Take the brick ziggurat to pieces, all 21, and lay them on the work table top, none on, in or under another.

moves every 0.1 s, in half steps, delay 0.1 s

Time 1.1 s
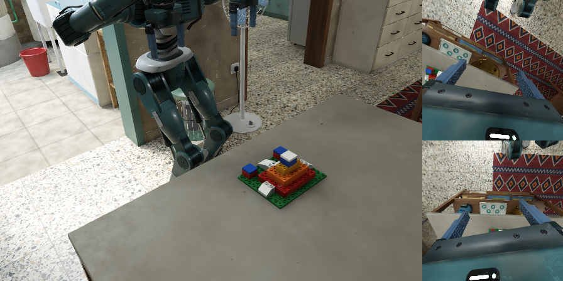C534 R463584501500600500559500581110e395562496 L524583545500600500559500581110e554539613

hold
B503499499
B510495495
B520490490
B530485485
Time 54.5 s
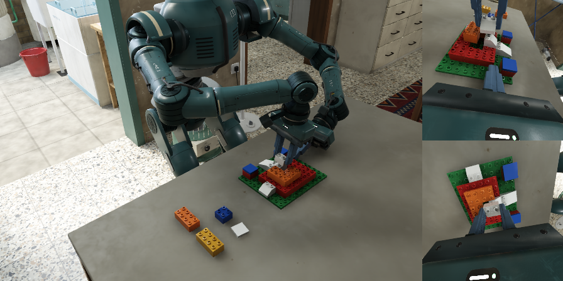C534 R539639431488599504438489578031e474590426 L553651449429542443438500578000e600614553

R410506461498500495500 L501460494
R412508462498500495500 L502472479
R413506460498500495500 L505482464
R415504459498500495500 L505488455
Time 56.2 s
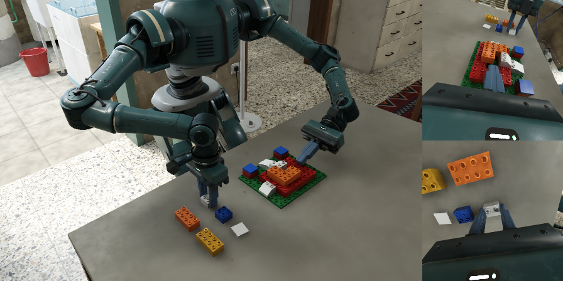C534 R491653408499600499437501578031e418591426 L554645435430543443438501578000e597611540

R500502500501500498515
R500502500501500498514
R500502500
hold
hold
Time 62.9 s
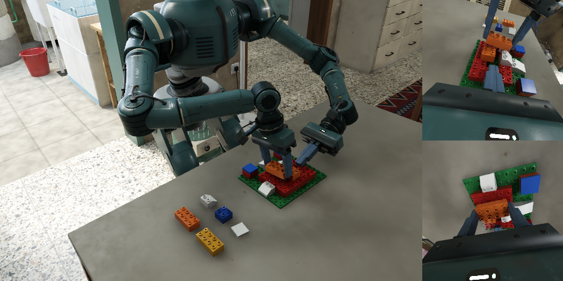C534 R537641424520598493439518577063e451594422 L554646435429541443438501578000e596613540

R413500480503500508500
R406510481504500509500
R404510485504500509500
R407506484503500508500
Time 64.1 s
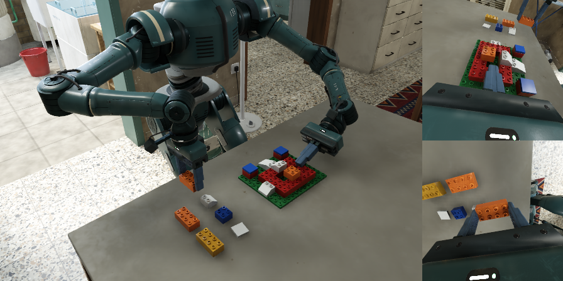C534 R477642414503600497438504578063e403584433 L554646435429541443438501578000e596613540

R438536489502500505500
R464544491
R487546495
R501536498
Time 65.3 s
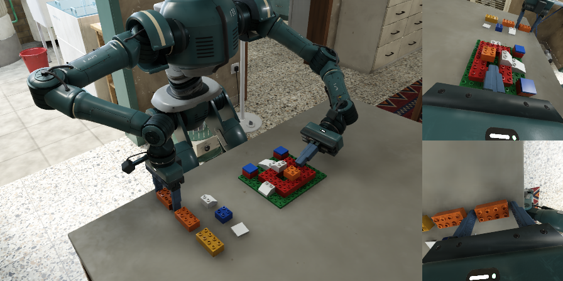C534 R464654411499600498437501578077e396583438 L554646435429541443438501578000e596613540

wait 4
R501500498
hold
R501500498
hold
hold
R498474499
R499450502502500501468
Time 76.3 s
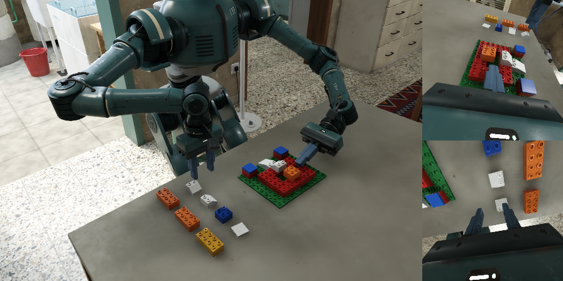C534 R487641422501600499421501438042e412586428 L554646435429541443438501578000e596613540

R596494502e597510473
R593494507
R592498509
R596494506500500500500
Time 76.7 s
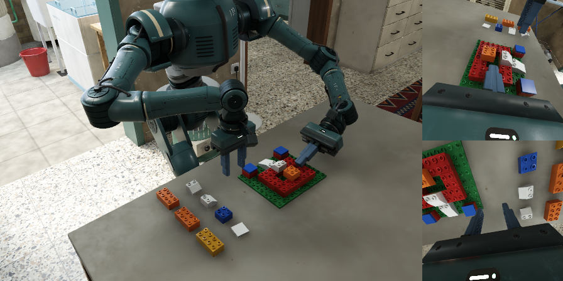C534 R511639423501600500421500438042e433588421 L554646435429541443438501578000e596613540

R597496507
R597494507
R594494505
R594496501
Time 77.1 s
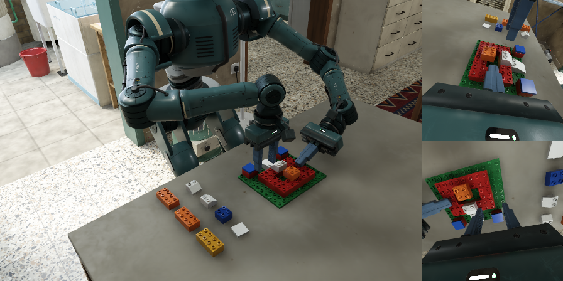C534 R531638425500600500421500438042e454589421 L554646435429541443438501578000e596613540

R589502498
R559518499
R525534499
R506536496
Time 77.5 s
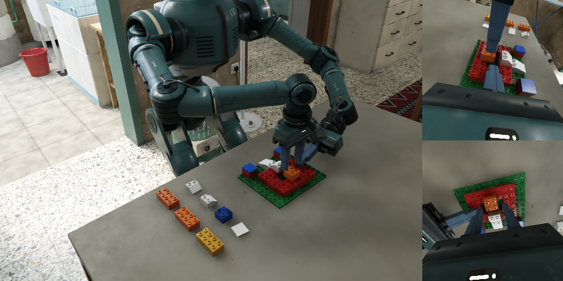C534 R547640425500600500421500438042e472588425 L554646435429541443438501578000e596613540

R505528496
R504524497
R503524499
R500516500
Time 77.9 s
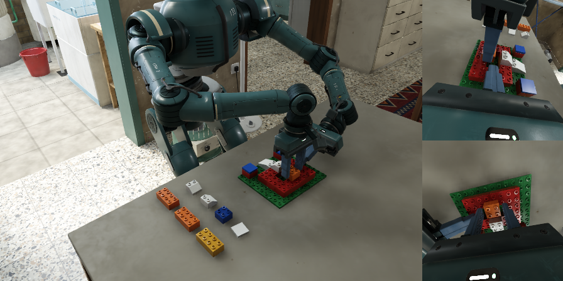C534 R547646425501600500421500438042e472591426 L554646435429541443438501578000e596613540

hold
hold
hold
R501502498500500500495
hold
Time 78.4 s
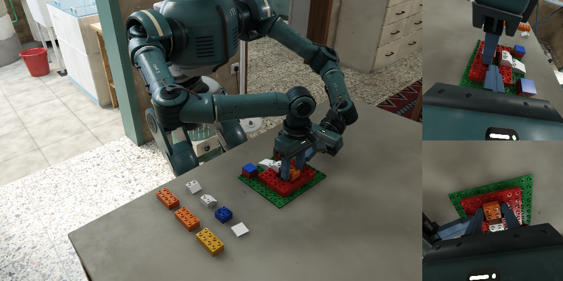C534 R547647425501600500421500438042e472592426 L554646435429541443438501578000e596613540

R501504498
hold
R503502499500500500463
hold
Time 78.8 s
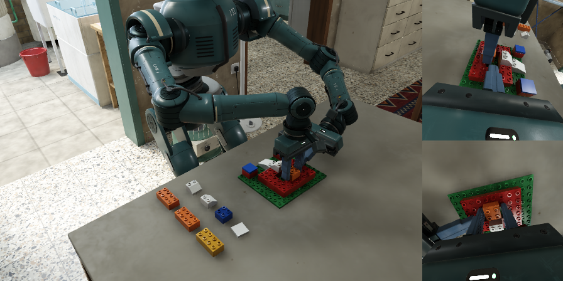C534 R547647425501600500421500438033e472592426 L554646435429541443438501578000e596613540

hold
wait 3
R501500498504500497500
R501500498505500494500
R501500498508500493500
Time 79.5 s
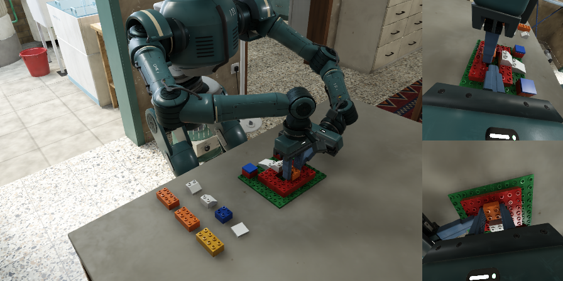C534 R547647425501600501421501438031e472592426 L554646435429541443438501578000e596613540

R501498498510500494500
R501498498510500494500
R501496498510500494500
R501494498510500494500
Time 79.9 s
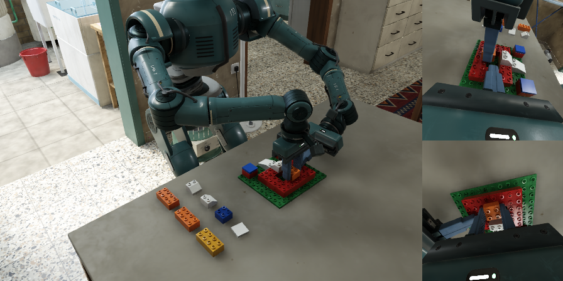C534 R547647425506600507422509439031e470593425 L554646435429541443438501578000e596613540

R501494498510500494500
R500494500509500496500
R500494500
R500492500
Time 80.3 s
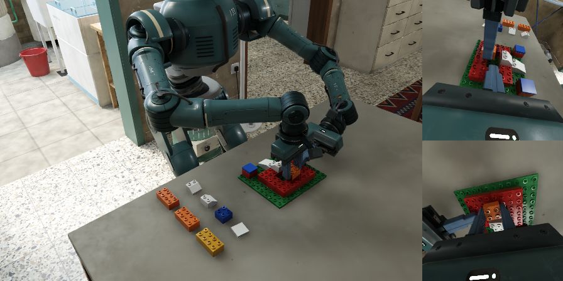C534 R547645425510598514422517440031e468594425 L554646435429541443438501578000e596613540

R501490498
hold
hold
hold
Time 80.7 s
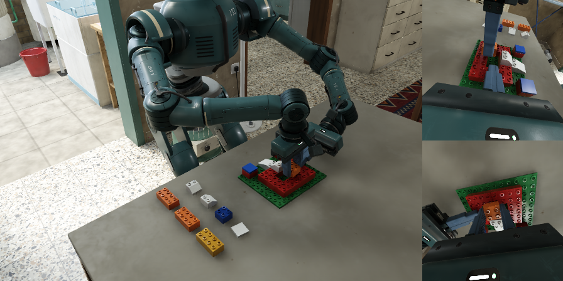C534 R547643425510598515422517440031e468593424 L554646435429541443438501578000e596613540

R481492477497500501500
R460486450494500504500
R446490430490500506500
R443502423489500508500
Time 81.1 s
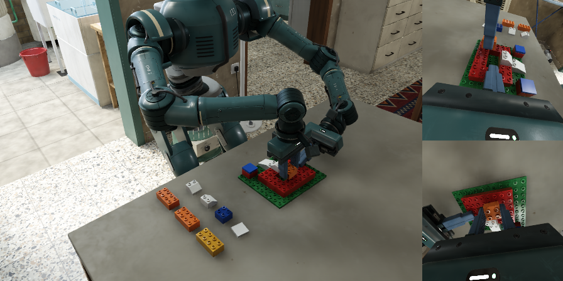C534 R543642420510599512422515439031e464592423 L554646435429541443438501578000e596613540

R440506420489500508500
R441508423487500507500
R446518430487500507500
R453532442490500506500
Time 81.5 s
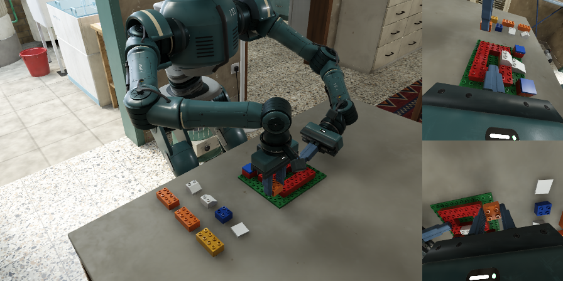C534 R530642403504600504422506438031e456590421 L554646435429541443438501578000e596613540

R473544466
R491550487
R499542497499500502500
R500528500
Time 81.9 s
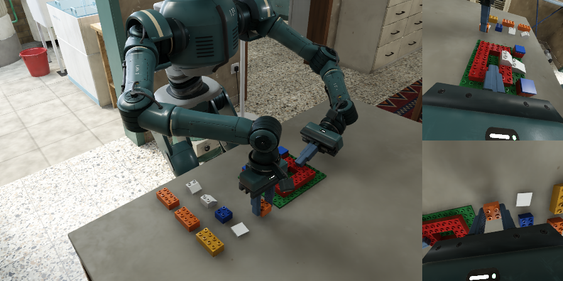C534 R524651395501600500421501438031e453592421 L554646435429541443438501578000e596613540

R500514500
hold
hold
R501504498500500500515
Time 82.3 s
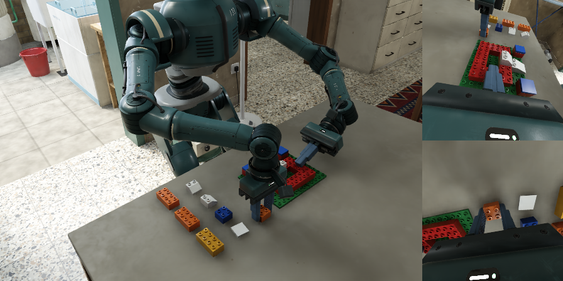C534 R524654395501600499421500438031e454593422 L554646435429541443438501578000e596613540

R501504498500500500513
hold
hold
hold
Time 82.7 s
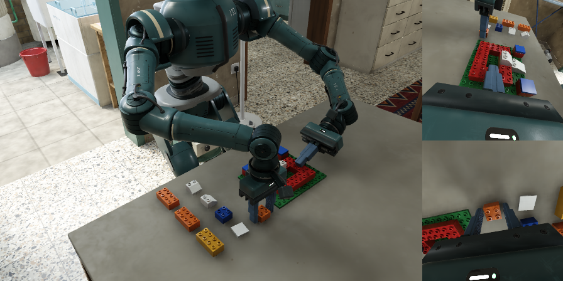C534 R524654395501600499421500438044e454593422 L554646435429541443438501578000e596613540

hold
R498470499
R499442502
R507436517
R517450538
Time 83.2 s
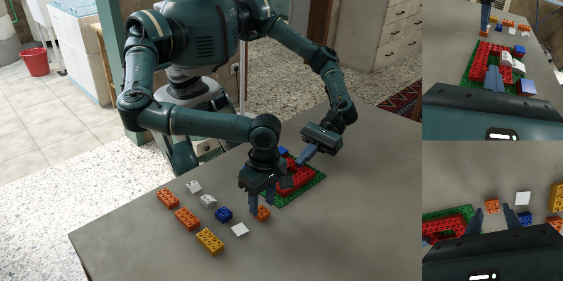C534 R524648395501600499421500438044e453591421 L554646435429541443438501578000e596613540

R531470563
R540486584
R542496593502500501500
R539498594
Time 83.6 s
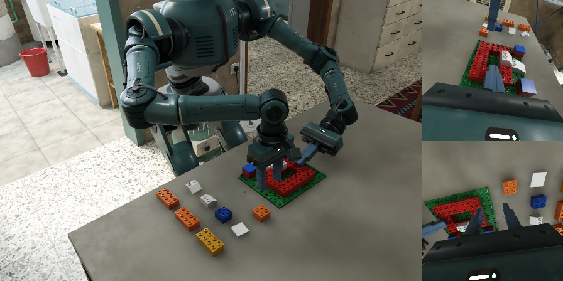C534 R530640411501600499421500438044e455589421 L554646435429541443438501578000e596613540

R542498589
R545498584
R536510566
R522522545
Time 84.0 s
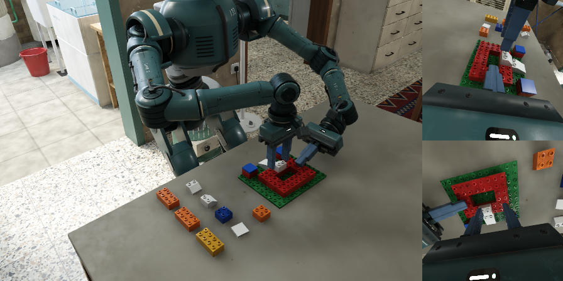C534 R538639428501600499421500438044e464590423 L554646435429541443438501578000e596613540

R509528522
R503528508
R501528498
R500524496
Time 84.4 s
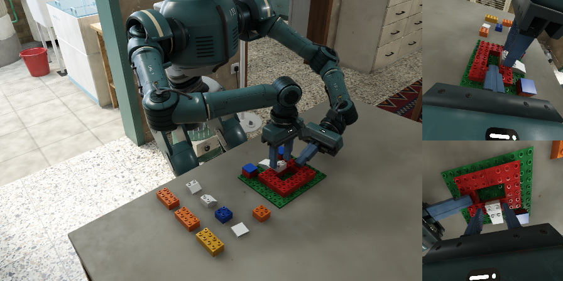C534 R541645434501600499421500438044e467593424 L554646435429541443438501578000e596613540

R502514496
hold
hold
hold
R498500499502500501493
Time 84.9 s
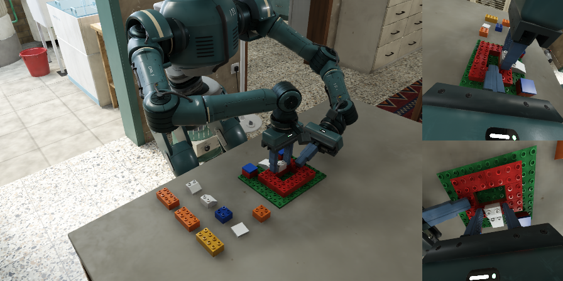C534 R541647434501600499421500438044e467594424 L554646435429541443438501578000e596613540

R496500500502500501460
R496500498500500500460
hold
hold
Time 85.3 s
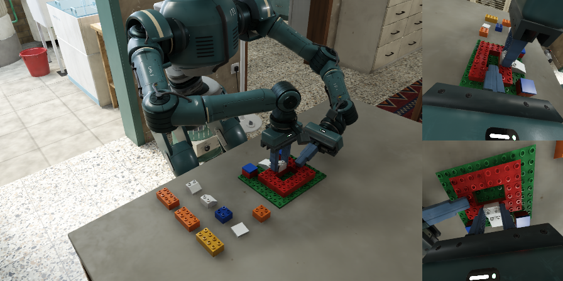C534 R540647434501600500421500438031e466594424 L554646435429541443438501578000e596613540

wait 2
R501500498504500497500
R501500498507500495500
R499498497510500494500
R499498497512500495500
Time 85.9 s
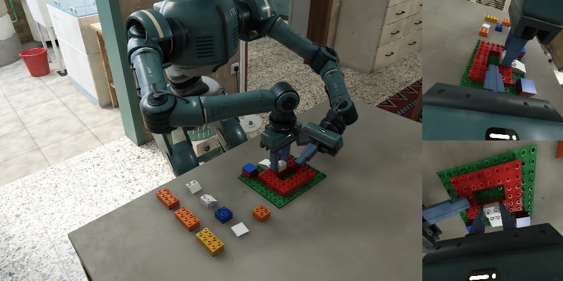C534 R540647434503600503421504438031e465595424 L554646435429541443438501578000e596613540

R499496497513500496500
R499494497515500497500
R498494499514500498500
R498492499513500500500
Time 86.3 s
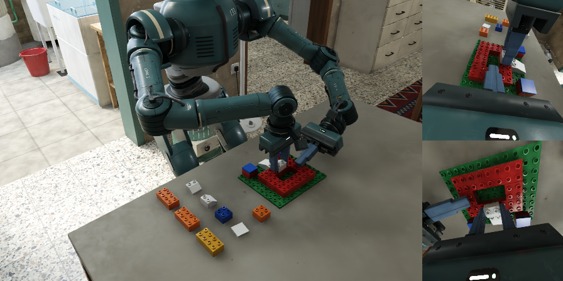C534 R540647434507599513422513439031e462596424 L554646435429541443438501578000e596613540

R498490499511500501500
R500492500509500500500
R503492499
R501490498
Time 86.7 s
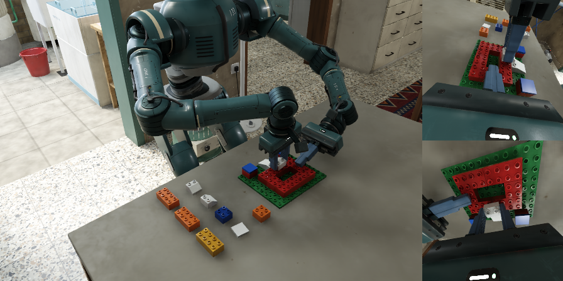C534 R540644434507598520422518440031e462596424 L554646435429541443438501578000e596613540

hold
hold
hold
R481494477495500502500
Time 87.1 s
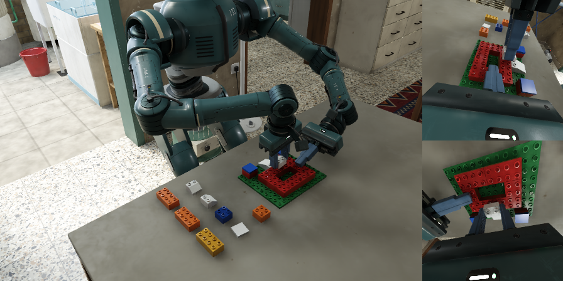C534 R540643434507598520422518440031e462595423 L554646435429541443438501578000e596613540

R458486451489500503500
R442490432487500504500
R438500423487500504500
R436504422486500506500
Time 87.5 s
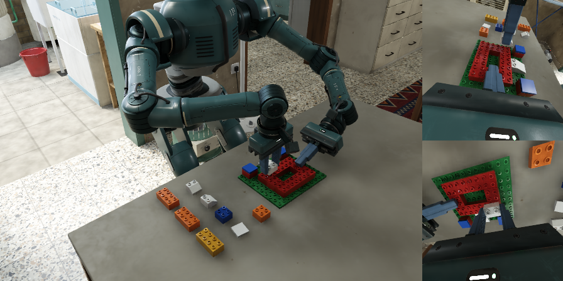C534 R531641423505599512421511439031e455593422 L554646435429541443438501578000e596613540

R435506424484500505500
R442518434487500504500e454488497
R451536446489500503500
R473548466494500504500
